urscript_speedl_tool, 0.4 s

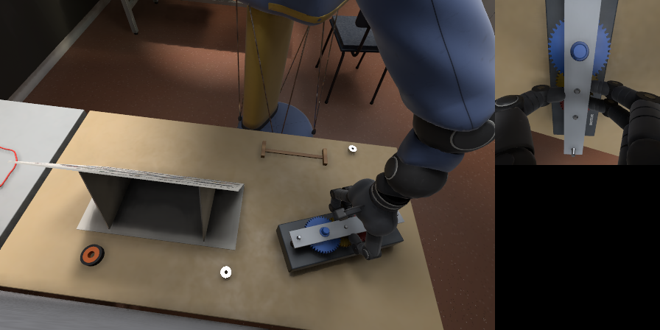R 264 569 186, 0 100 0, -23 0 97, 33, tips 0 -29 158, 15 26 160, -15 26 160. Base. Camera 1472, 4 85 53, 100 -4 0

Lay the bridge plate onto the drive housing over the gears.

speedl(in_tool([0.002, 0.000, 0.003, 0.00, 0.00, 0.00]), a=5)
rq_move(189)
set_thumb([0.000, -0.035, 0.011])
set_index([0.000, 0.031, 0.009])
set_middle([0.000, 0.028, 0.007])
set_base([0.000, 0.000, 0.000])
